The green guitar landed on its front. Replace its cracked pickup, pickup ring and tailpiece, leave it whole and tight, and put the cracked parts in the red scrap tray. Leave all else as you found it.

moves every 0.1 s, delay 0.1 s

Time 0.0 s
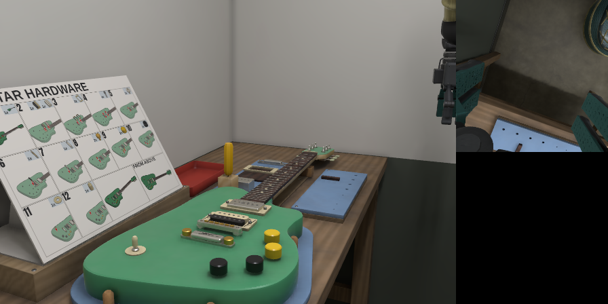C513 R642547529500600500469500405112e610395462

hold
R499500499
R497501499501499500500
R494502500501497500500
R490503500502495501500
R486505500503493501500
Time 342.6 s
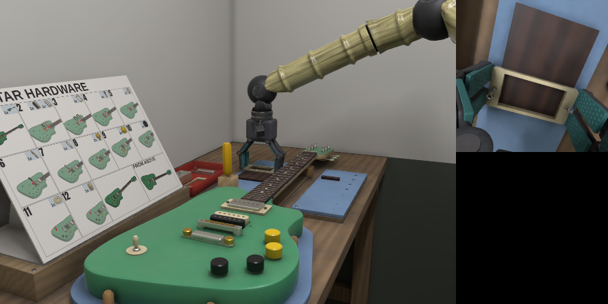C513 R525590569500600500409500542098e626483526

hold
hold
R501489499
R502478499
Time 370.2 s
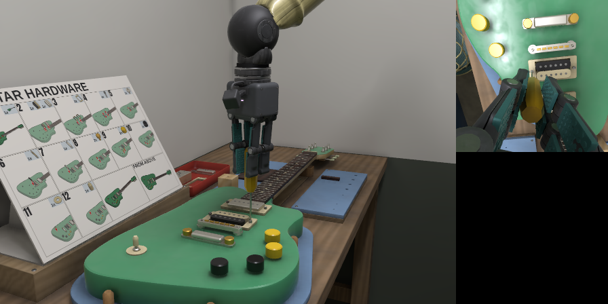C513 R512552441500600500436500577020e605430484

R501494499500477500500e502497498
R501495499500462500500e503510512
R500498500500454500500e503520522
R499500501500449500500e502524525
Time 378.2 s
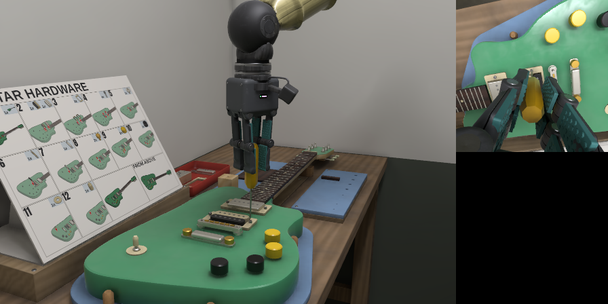C513 R513550441500600500436500423020e607447501

R500501500500448500500e499520512
R500501500500448500500e499519511
R500500500500447500500e499518510
R500500500500447500500e499517509
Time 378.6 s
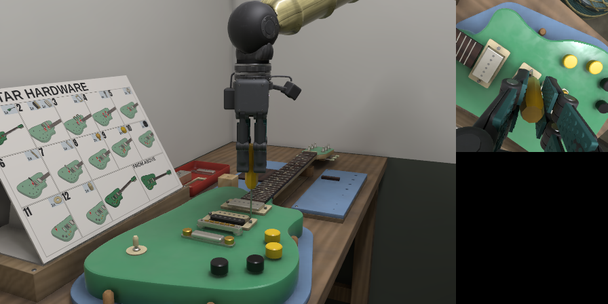C513 R513550441500600500510500401020e607455506

R500500500500448500500e499517509
R500501500500448500500
R499500500500448500500e500514507
R499500499500447500500
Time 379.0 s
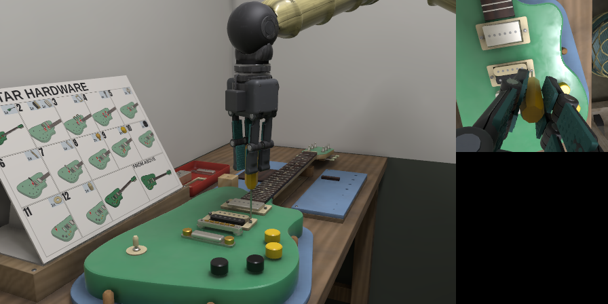C513 R513550441500600500578500438020e607462510

R500500500500447500500e499514506
R500500499500448500500e499515507
R500500499500449500500
R499500499500449500500e499513505
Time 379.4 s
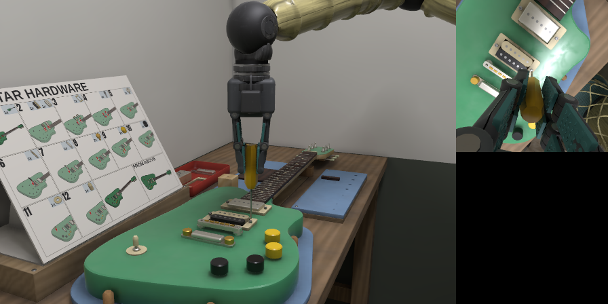C513 R513551441500600500599500512020e606468512

R499499499500450500500
R500500499500450500500
R500499499500450500500e500510504
R500499499500450500500
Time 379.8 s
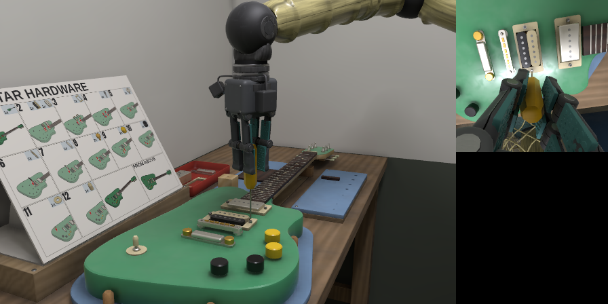C513 R512550441500600500563500578020e606472514

R500500499500458500500e499509503
R500499499500477500500
hold
hold
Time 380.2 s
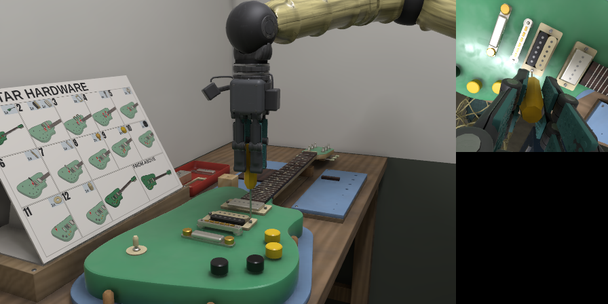C513 R512550441500600500528500596020e605475515

R500501499500505500500
R499503500500509500500
R499504499
R499504499500502500500
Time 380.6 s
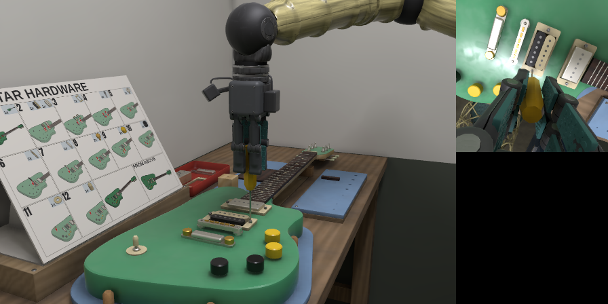C513 R512551441500600500536500593020e605474514

R500503499
hold
hold
hold
R500500500499522501500e502499500
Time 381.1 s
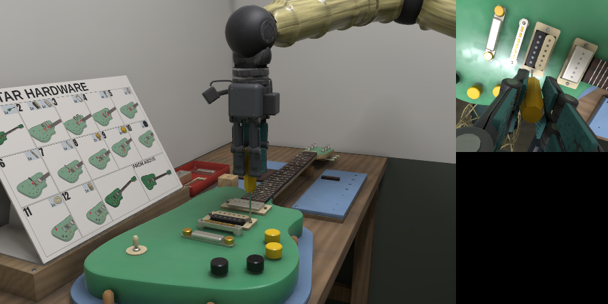C513 R512552441500600500536499593020e605474514

R501500500500544501500
R501500500500552501500e502492498
R500500500500552500500
R499500499500552499500e499490496
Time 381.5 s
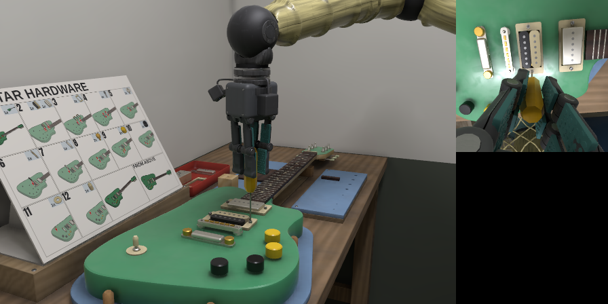C513 R513552441499600500584501554020e606471513

R500500499500552500500
R501500499500552501500e502489496
R501500498500553501500
R500500498500553500500e500487494
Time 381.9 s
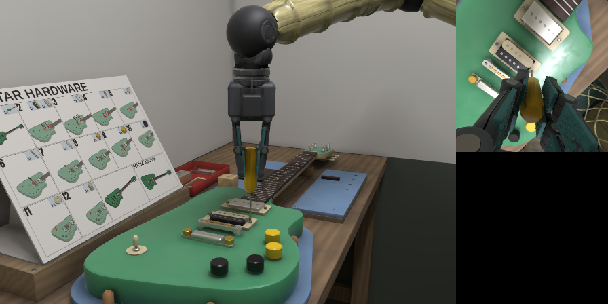C513 R513552441499600501598501478020e606465511

R499501499499552499500
R500501499499552500500e500490495
R501501499499552501500
R501501499499552501500e502487494
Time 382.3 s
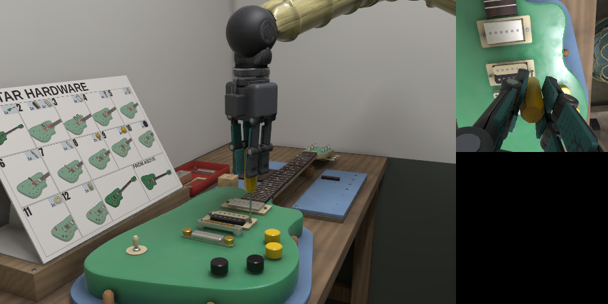C513 R513552441500600501552501415020e606459508

R500501499499552500500e499487492
R499501498500552499500e498486491
R499501498500552499500
R500501499499552500500e499483489
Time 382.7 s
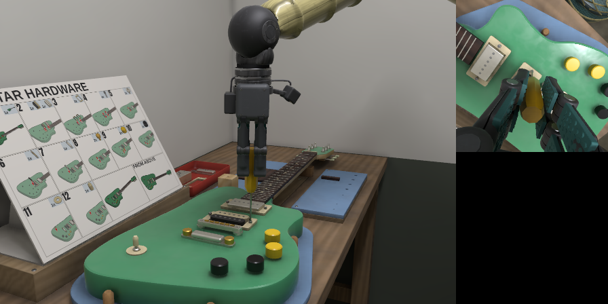C513 R513552441500600501476501403020e606452504

R501500499499552501500e500484489
R499500499499553500500e499483488
R499500499499553500500e497481484
R499500498500553500500e497480483
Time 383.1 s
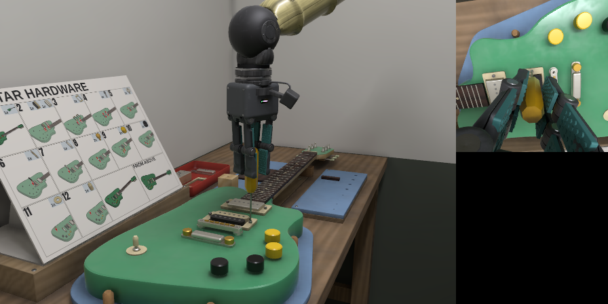C513 R513552441500600500414500450020e606444498

R499500498500554500500
R499500498500555500500e497478479
R499500498500555500500
R500501498500555501500e497475475
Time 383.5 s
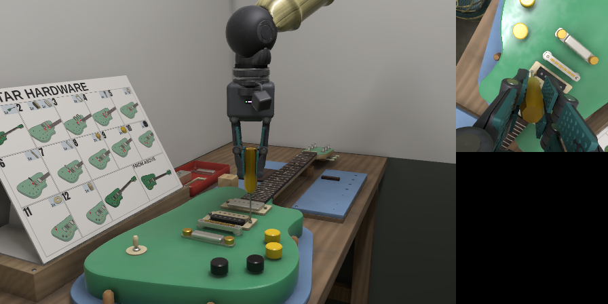C513 R512552441501600501404501530020e604434488

R501500498500552501500
R500497500499530500500
R500494500499503499500e502491491
R501493499500479499500e504498500
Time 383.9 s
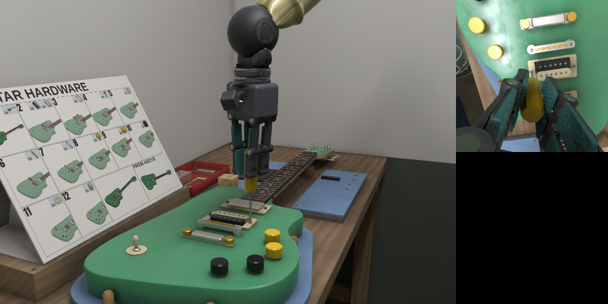C513 R512552441500600500436500577020e604426480

R502495499500463500500e505509514
R501499499500455500500e504519524
R500501500500450500500
R500501499500446500500e503525526
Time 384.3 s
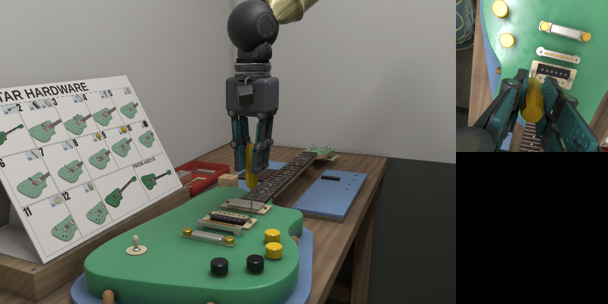C513 R513550441500600500405500530020e606433488

R501499499500445500500
R501500500500445500500e503526523
R500500500500446500500
R499501500500447499500e501523518
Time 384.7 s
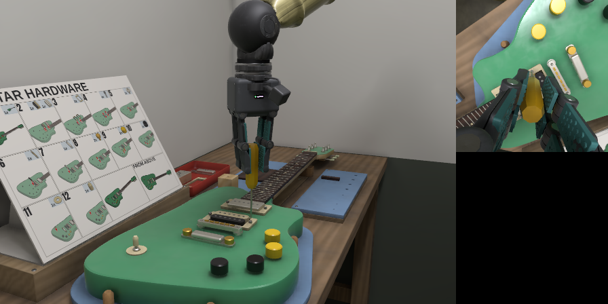C513 R513550440500600500414500449020e607443498

R499500500500448499500
R501500500500448500500e502520515
R501499499500447500500
R500500500500448500500e500519512
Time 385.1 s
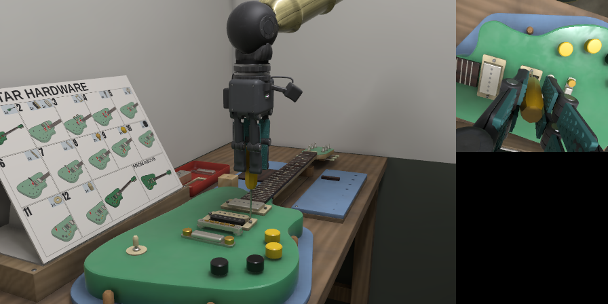C513 R513550441500600500476500403020e607452504

R499500500500448500500
R500501500500447500500e500517510
R500499500500448500500
R500500500500448500500e500516508
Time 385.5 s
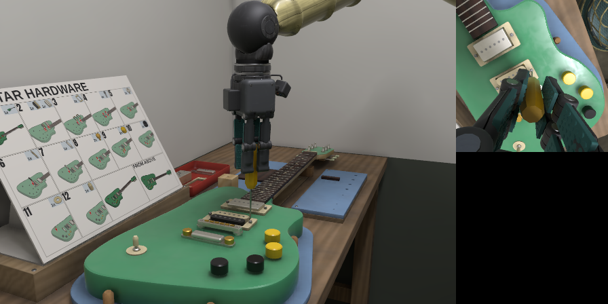C513 R513550441500600500553500415020e607459508

R499500500500448500500
R500500501500447500500e500515507
R500499500500447500500
R500500499500448500500e499514506
